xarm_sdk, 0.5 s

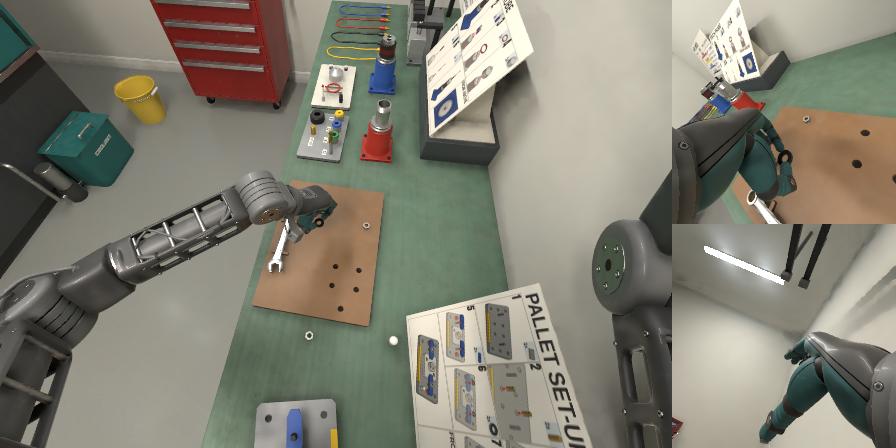R 604 -151 1692, 90 23 -37, 38 -1 92, 96, tips 15 -12 123, 21 106 124, 4 106 125, -13 107 122. L 568 87 995, 0 0 -100, -77 64 0, 9, tips 18 -29 107, 18 -63 108, 6 -45 65, -10 -42 57. Base. Head 6 60. Camera 226 7 1597, 49 5 -87, 11 -99 0
right.set_servo_cartesian([604.5, -151.1, 1692.2, 111.8, -5.6, 102.1])
right.set_gripper_position(850)
right.move_thumb(14.9, -12.0, 123.1)
right.move_index(21.1, 105.7, 124.2)
right.move_middle(4.0, 106.4, 125.3)
right.move_ring(-12.5, 106.7, 121.6)
left.set_servo_cartesian([568.1, 87.4, 995.4, -179.8, 0.2, -129.7])
left.set_gripper_position(83)
left.move_thumb(17.7, -29.2, 107.1)
left.move_index(18.2, -62.7, 107.9)
left.move_middle(6.3, -44.6, 64.6)
left.move_ring(-10.0, -42.3, 57.5)
base.move(0.0, 0.0, 0.0)
head.move(6.3, 60.2)

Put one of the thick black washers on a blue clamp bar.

right.set_servo_cartesian([604.5, -151.0, 1692.2, 111.8, -5.6, 102.1])
right.move_index(21.1, 105.6, 124.3)
right.move_ring(-12.6, 106.7, 121.6)
left.set_servo_cartesian([465.6, 73.5, 996.5, -179.6, -0.1, -150.2])
left.set_gripper_position(0)
left.move_thumb(17.8, -31.4, 105.2)
left.move_index(18.5, -58.5, 106.1)
left.move_middle(6.3, -44.6, 64.5)
left.move_ring(-9.9, -41.4, 57.9)
